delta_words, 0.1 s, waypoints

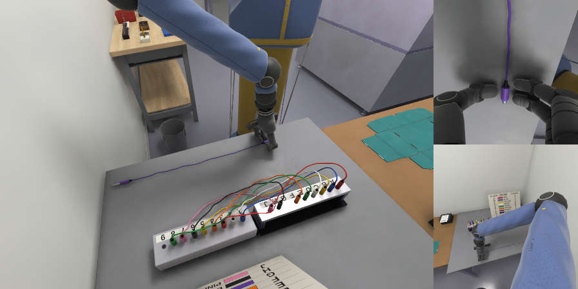R 185 647 601, 13 99 4, -31 0 95, 25, tips 0 -24 159, 15 23 160, -15 23 160. Base. Camera 652, -4 73 68, 100 5 0

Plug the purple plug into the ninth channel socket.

R down 4 tipaway 0 close 1t500500500i500500500m500499500 B500500500
